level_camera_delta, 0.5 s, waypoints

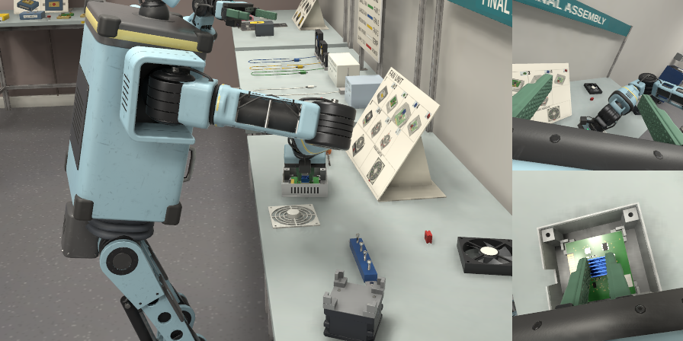R 122 719 1663, 5 84 54, 100 -1 -8, 21. L 2 295 1831, 75 7 -66, -65 -14 -75, 110. Base. Camera 756, -1 39 92, 100 2 0

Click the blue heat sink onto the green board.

R500498500499499500479 L501500501500500500500 B500500500
